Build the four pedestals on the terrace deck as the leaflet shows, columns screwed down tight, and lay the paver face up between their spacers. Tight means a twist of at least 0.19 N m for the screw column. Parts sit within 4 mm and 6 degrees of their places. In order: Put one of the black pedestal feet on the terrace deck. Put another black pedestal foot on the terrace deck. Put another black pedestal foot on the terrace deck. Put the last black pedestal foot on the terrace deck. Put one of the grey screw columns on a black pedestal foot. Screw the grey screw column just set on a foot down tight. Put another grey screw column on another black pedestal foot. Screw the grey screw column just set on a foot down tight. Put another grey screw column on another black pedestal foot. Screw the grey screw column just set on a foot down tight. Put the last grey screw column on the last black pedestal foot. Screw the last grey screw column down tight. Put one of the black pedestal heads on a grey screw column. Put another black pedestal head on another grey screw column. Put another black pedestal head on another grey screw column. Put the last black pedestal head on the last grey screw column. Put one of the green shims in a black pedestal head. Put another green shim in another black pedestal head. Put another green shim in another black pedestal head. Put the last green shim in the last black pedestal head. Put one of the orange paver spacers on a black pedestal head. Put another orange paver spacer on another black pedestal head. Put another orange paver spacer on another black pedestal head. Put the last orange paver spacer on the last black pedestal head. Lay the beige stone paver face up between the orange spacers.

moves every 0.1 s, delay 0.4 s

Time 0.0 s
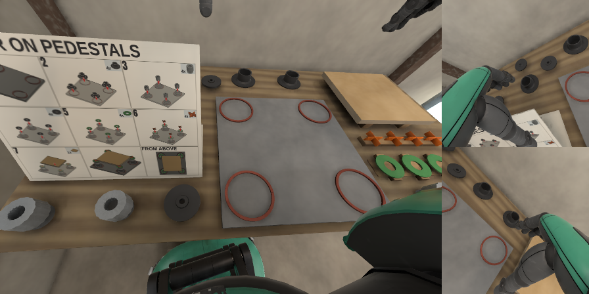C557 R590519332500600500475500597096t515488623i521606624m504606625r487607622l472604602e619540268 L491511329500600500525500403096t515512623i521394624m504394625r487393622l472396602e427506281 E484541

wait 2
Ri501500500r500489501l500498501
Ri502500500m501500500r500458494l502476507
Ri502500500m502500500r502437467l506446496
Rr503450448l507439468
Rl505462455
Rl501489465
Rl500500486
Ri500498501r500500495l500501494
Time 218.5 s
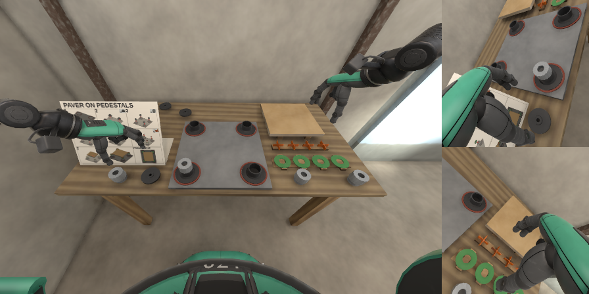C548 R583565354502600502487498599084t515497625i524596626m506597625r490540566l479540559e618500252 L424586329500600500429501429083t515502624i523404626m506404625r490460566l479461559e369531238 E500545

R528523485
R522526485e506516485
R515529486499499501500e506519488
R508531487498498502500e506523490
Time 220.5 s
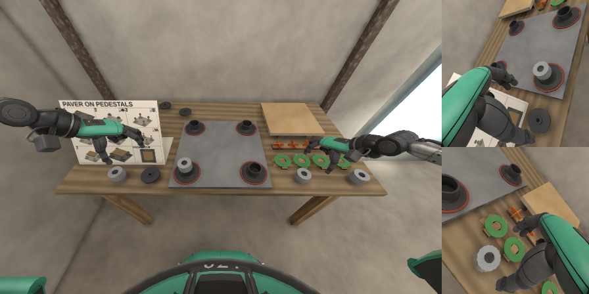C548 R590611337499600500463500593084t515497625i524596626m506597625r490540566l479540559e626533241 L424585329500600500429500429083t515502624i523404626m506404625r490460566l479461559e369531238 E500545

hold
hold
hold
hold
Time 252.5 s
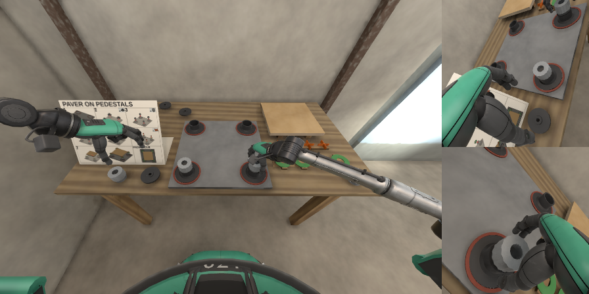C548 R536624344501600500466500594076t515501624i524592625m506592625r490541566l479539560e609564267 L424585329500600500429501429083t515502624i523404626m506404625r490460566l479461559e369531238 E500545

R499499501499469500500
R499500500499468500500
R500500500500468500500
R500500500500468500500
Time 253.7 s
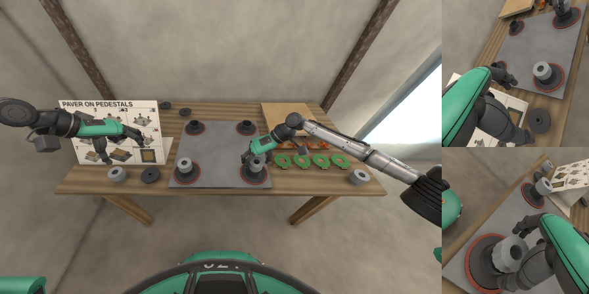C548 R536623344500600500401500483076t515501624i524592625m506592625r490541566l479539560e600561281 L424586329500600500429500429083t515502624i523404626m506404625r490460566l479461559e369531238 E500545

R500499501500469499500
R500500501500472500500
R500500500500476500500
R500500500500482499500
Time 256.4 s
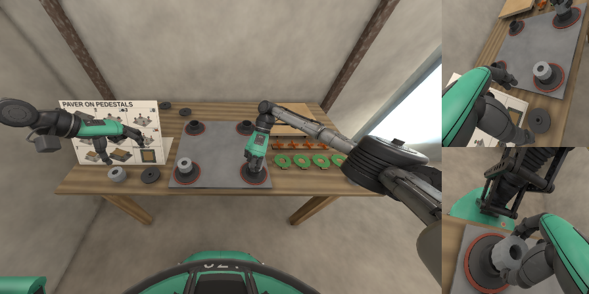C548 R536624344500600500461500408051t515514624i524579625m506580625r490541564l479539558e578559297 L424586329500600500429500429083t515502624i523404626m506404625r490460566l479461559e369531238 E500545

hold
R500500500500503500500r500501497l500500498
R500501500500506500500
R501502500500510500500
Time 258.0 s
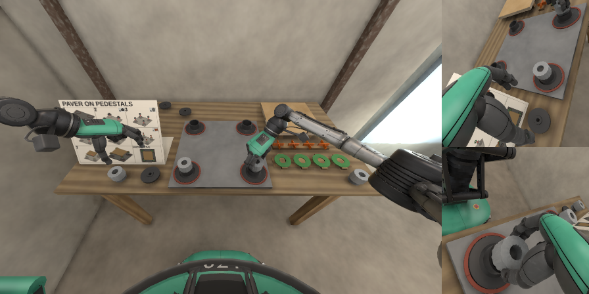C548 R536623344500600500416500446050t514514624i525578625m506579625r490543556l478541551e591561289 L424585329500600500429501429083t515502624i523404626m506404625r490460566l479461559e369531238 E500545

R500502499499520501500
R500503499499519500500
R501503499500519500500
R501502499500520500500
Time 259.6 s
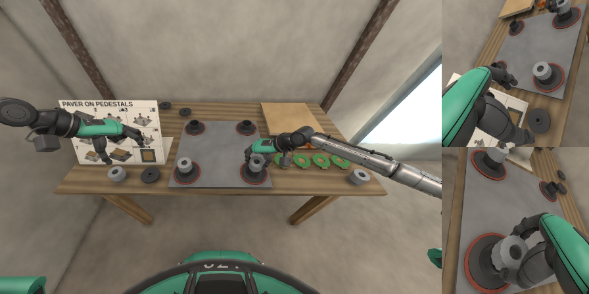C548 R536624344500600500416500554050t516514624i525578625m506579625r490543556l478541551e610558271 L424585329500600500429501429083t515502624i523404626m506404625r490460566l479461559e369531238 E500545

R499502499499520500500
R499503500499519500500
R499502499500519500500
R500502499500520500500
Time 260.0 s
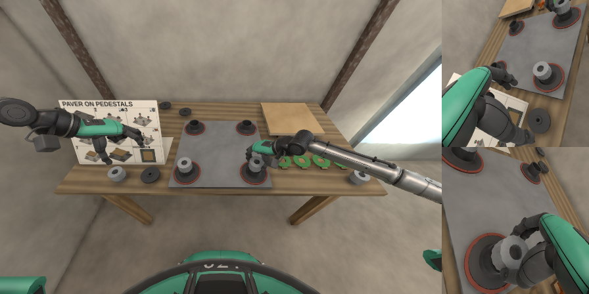C548 R536624344500600501435499576050t516514624i525578625m506579625r490543556l478541551e611559268 L424585329500600500429500429083t515502624i523404626m506404625r490460566l479461559e369531238 E500545

R500502500500520500500
R500502500500520499500
R500502499500520499500
R500502499500520500500
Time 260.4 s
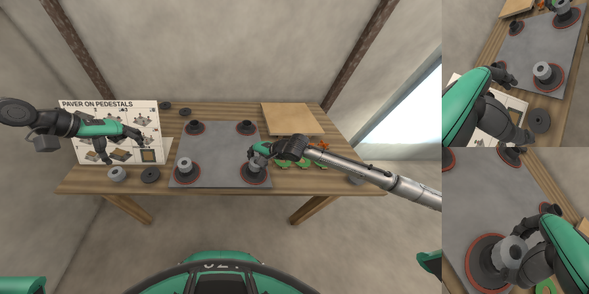C548 R536624344499600500458500591050t516514624i525578625m506579625r490543556l478541551e611562267 L424585329500600500429500429083t515502624i523404626m506404625r490460566l479461559e369531238 E500545

R499502500499519500500
R499502500499519499500
R500502499500520499500
R500502500500520500500e487509507
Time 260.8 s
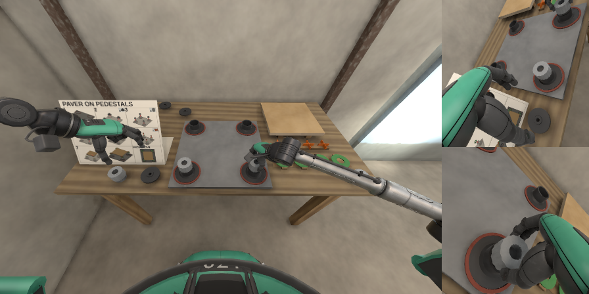C548 R536624344500600501486499599049t516514624i525578625m506579625r490543556l478541551e608566267 L424585329500600500429500429083t515502624i523404626m506404625r490460566l479461559e369531238 E500545

R499502500500520500500
R500502500500520499500
R500502499499520499500
R500502499499519500500
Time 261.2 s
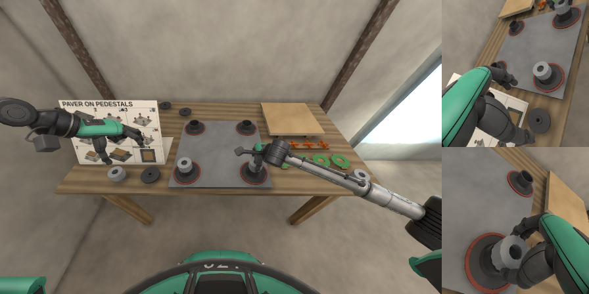C548 R536624344500600500515500599049t516514624i525578625m506579625r490543556l478541551e603571269 L424585329500600500429500429083t515502624i523404626m506404625r490460566l479461559e369531238 E500545

R500502499500519500500t503534492i497481497
R500502499500520500500
R500502499499520500500
R500502499499520499500e482506509
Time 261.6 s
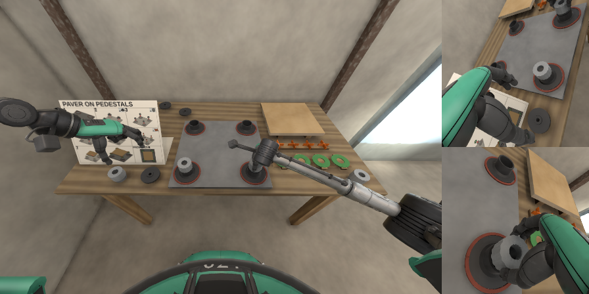C548 R536624344500600500542500591049t516514624i525578625m506579625r490543556l478541551e597575272 L424585329500600500429500429083t515502624i523404626m506404625r490460566l479461559e369531238 E500545

R500503499499519499500
R500503500499518500500
R500503499499516500500
R500503499500512499500
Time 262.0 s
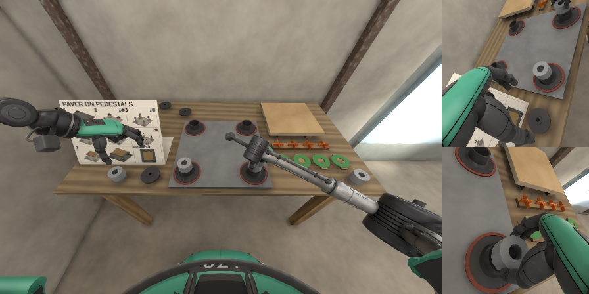C548 R536624344499600501566500575050t516514624i524578626m506579625r490543556l478541551e591579274 L424585329500600500429500429083t515502624i523404626m506404625r490460566l479461559e369531238 E500545

R500503500500508499500
R500503500499504500500
hold
hold
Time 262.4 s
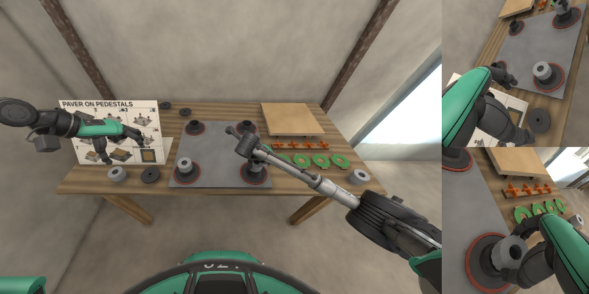C548 R536624344500600501582500557050t516514624i524578626m506579625r490543556l478541551e584581277 L424585329500600500429501429083t515502624i523404626m506404625r490460566l479461559e369531238 E500545

R500501499t501518497i498491498m500492498
Rt500501500i500500501m500499500
R500501500t500499500i500501500m500501500
Rt500499500i500501500m500501500
R500500500t500499500i500502500m500502500
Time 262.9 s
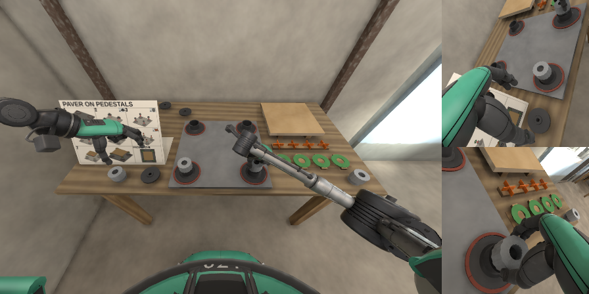C548 R536624344500600500585500553050t516514624i524578626m506579625r490543556l478541551e582582278 L424585329500600500429501429083t515502624i523404626m506404625r490460566l479461559e369531238 E500545

Rt500498500i500502500m500503500
Rt500492500i500508500m500509500r500499504l500500503
Rt500488500i499512500m500513500l500499503
Rt500492500i499509500m501509500r500498507l501498506
Rm501503500l500499504
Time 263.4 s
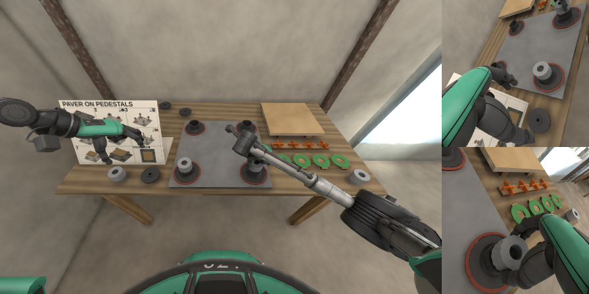C548 R536624344500600500585500553055t515511624i524581626m506581625r490543556l478541551e582582278 L424585329500600500429500429083t515502624i523404626m506404625r490460566l479461559e369531238 E500545

Rr500500504l500500503
Rm500499500r500500502l500500502
Rr500500502
R500499499500496500500
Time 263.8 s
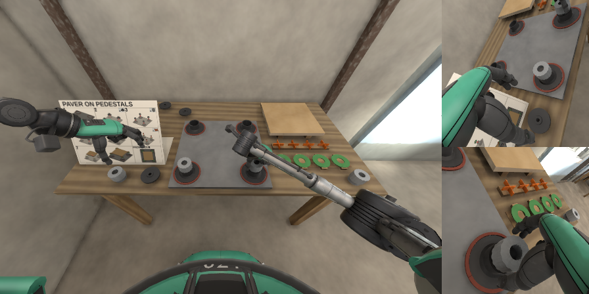C548 R536624344500600500585500553077t515501625i524592626m506593625r490541562l479540555e581582278 L424585329500600500429500429083t515502624i523404626m506404625r490460566l479461559e369531238 E500545

R500499499500492500500r500500502l500500501
R501500500500485500500
R501500500500479500500l500499501
R501500499500474500500
R500500499500470500500e529486491
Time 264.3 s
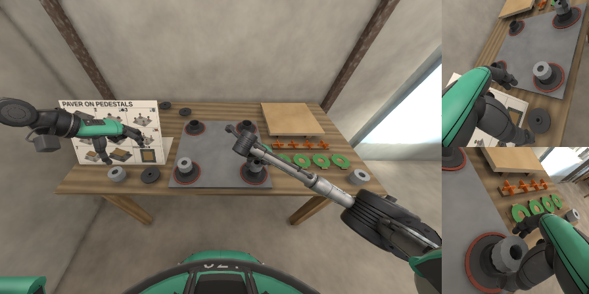C548 R536624344500600500584500555077t515501624i524592626m507592625r490541565l478540558e582582278 L424585329500600500429500429083t515502624i523404626m506404625r490460566l479461559e369531238 E500545

R500500500500469501500
R500499500500469501500
R500499500500469501500
R500499500500468500500
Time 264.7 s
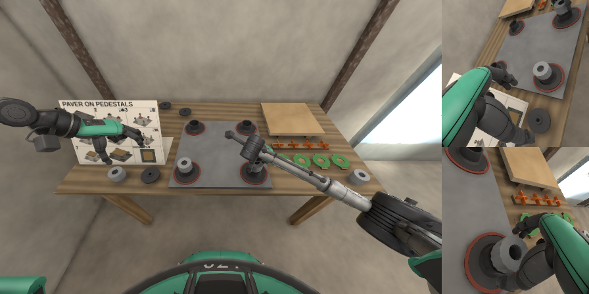C548 R536624344500600500565500576077t515501624i523592626m506592625r490541566l478539559e590579275 L424585329500600500429501429083t515502624i523404626m506404625r490460566l479461559e369531238 E500545

R500499500500468501500
R500499500500469501500e519480493
R500499500501469501500
R501499500500469501500
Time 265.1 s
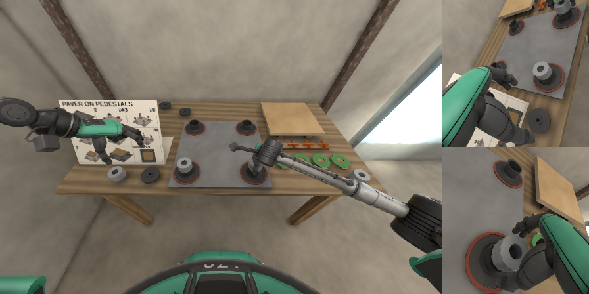C548 R536624344500600500524500597077t515501624i523592626m506592625r490541566l478539559e601573270 L424585329500600500429500429083t515502624i523404626m506404625r490460566l479461559e369531238 E500545

R501500500500469501500
R501500501500469501500
R501500501500468500500
R501499501500468500500
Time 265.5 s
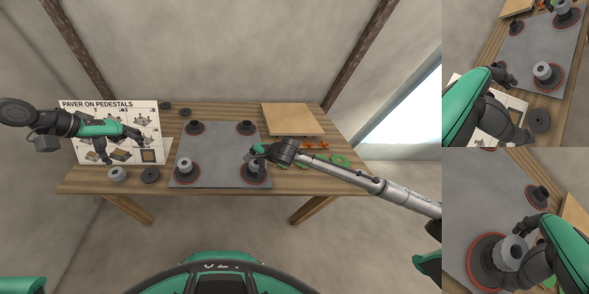C548 R536624344501600500477500597077t515501624i523592626m506592625r490541566l478539559e608565267 L424585329500600500429501429083t515502624i523404626m506404625r490460566l479461559e369531238 E500545

R500499501500469501500
R500499501499469501500
R500499501499469501500
R500500500500468500500
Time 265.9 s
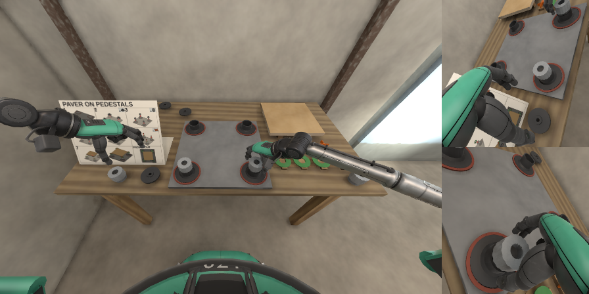C548 R536624344501600500436500577077t515501624i523592626m506592625r490541566l478539559e611559268 L424586329500600500429500429083t515502624i523404626m506404625r490460566l479461559e369531238 E500545

R499500500500468500500
R499500500500468500500
R500499501500469500500
R500499501500469500500
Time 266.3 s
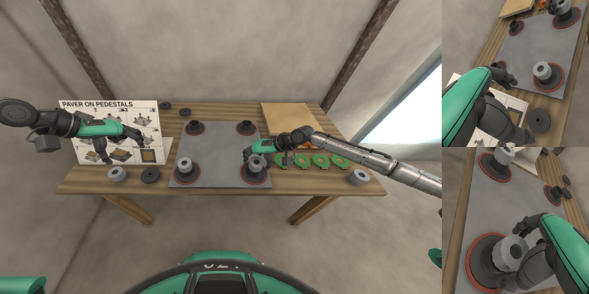C548 R536624344500600500408500540077t515501624i523592626m506592625r490541566l478539559e609558272 L424586329500600500429500429083t515502624i523404626m506404625r490460566l479461559e369531238 E500545

R500500500500468500500e479499521
R500500500500468500500
R500500500500469500500
R500500500500469499500
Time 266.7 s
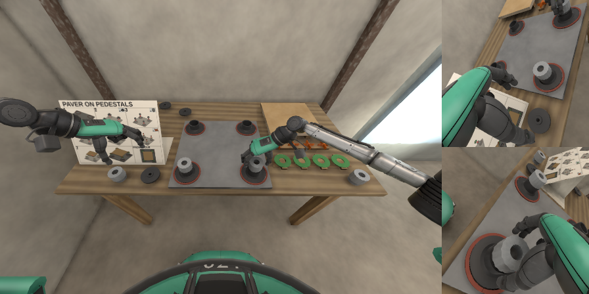C548 R536624344500600500400500495077t515501624i523592626m506592625r490541566l478539559e602561279 L424586329500600500429500429083t515502624i523404626m506404625r490460566l479461559e369531238 E500545

R500500500500469499500
R500499500500469499500
R500500500500472499500
R500500500500476499500
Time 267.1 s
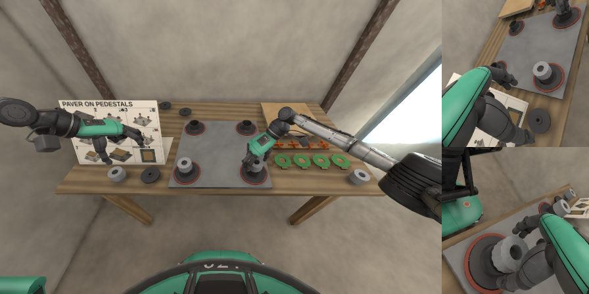C548 R536624344499600500413499450077t515501624i523592626m506592625r490541566l478539559e593561288 L424585329500600500429500429083t515502624i523404626m506404625r490460566l479461559e369531238 E500545

R500500500500482500500
R500500500500488500500
hold
hold
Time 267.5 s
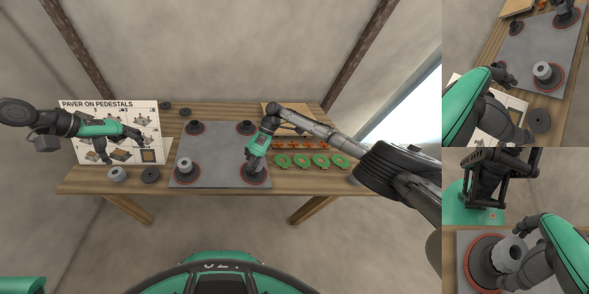C548 R536624344500600500444500417077t515501624i523592626m506592625r490541566l478539559e583559295 L424585329500600500429500429083t515502624i523404626m506404625r490460566l479461559e369531238 E500545

hold
Rt500505500i500498499m500495500
hold
Ri500497500m500495500
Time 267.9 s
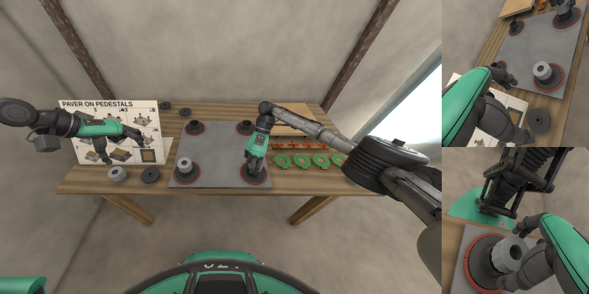C548 R536624344500600500460500408077t515501624i523592626m506592625r490541566l478539559e578559297 L424585329500600500429500429083t515502624i523404626m506404625r490460566l479461559e369531238 E500545

Rt500504500i500494500m500495500
Rt500504500m500495500
Rt500504500i500495500m500495500
Rt500504500i500495500m500495500
Rt499504500i500495500m500495500
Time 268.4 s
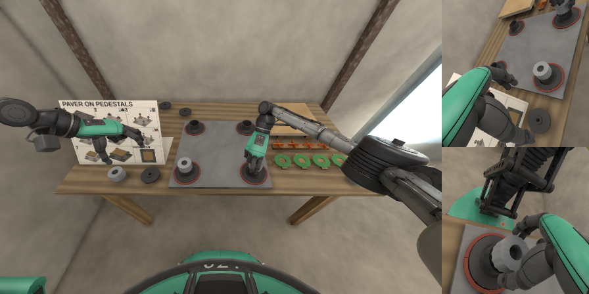C548 R536624344500600500460500408069t515505624i523590625m506588625r490541566l478539559e578559297 L424585329500600500429500429083t515502624i523404626m506404625r490460566l479461559e369531238 E500545

Rt499504500i500495500m500495500
Rt500499500i500495500m500500499
Rt500500499i501500500m500499500
Rt501513499i500495500m500494499r500500498l501501499
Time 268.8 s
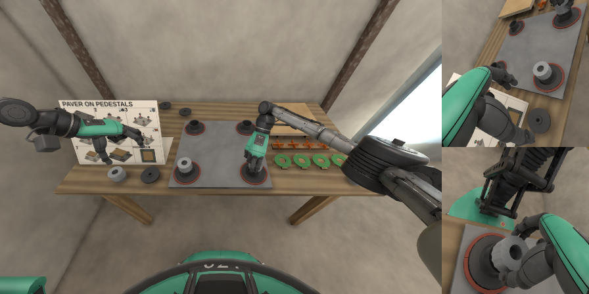C548 R536624344500600500460500408058t516509624i523583625m506581625r490541566l478539559e578559297 L424585329500600500429500429083t515502624i523404626m506404625r490460566l479461559e369531238 E500545

Rt502527496i499490498m500488497r500500497l501501497
Rt503535493i498484498m499484496
Ri498484497m499484495r500500497l500500497
R500500500500501500500t502534492i498482497m500482495r500500497
R500501500500504500500m500482495r500500497l500500498e503497500
R500501500500508500500r500500497l501501498
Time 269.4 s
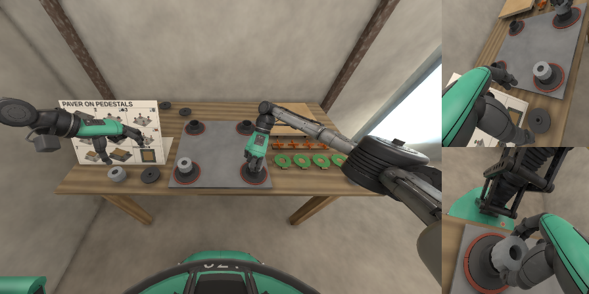C548 R536624344500600500460500408051t515512624i524579625m506579625r490541565l479539558e578559297 L424585329500600500429500429083t515502624i523404626m506404625r490460566l479461559e369531238 E500545

R501502500500511500500
R501502500500515500500r500501497l500501498
R500502500500518500500
R501502500500519500500
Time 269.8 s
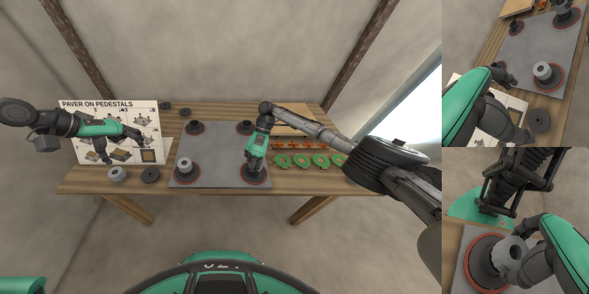C548 R536624344500600500458500409050t515513624i523578625m506578625r490541561l479540555e579558297 L424585329500600500429500429083t515502624i523404626m506404625r490460566l479461559e369531238 E500545

R501502500500519500500t504534492r500501498l500501498
R500502500500520500500
R500502500500520500500
R501502500500520500500
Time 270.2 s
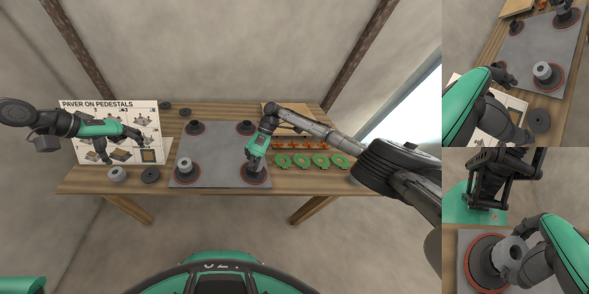C548 R536624344500600500440500420050t514513624i523578625m506578625r490541558l479541553e583559295 L424586329500600500429501429083t515502624i523404626m506404625r490460566l479461559e369531238 E500545

R501502500500520501500
R501502500500519501500e516500488
R500502499500519500500
R500502499500520500500
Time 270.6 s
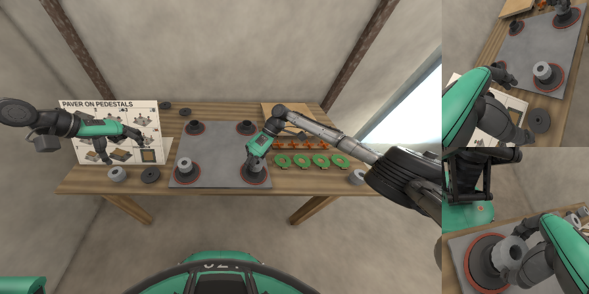C548 R536624344500600500420500440050t515513624i523578625m506578625r490542556l478542551e590560290 L424586329500600500429501429083t515502624i523404626m506404625r490460566l479461559e369531238 E500545

R501502499500520500500
R501502500500520500500
R501502500500520500500
R501502499500520500500
